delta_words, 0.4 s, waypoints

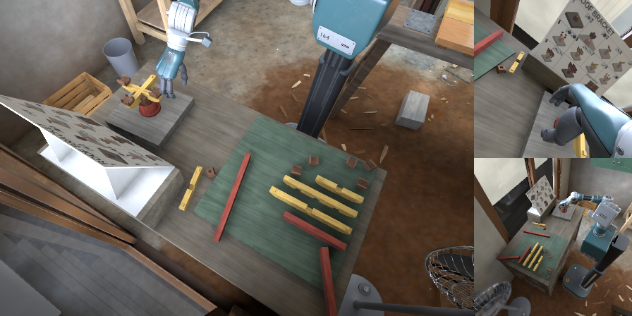R -208 666 626, 0 100 1, -55 1 -84, 55, tips 15 12 124, 24 82 125, 6 82 125, -10 40 66, -21 39 60. Base. Camera 1707, 0 88 47, 100 0 0

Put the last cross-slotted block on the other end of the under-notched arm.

R right 1 up 1 away 3 tipaway 0t500500500i500500500r500500500l499500499 B412489382
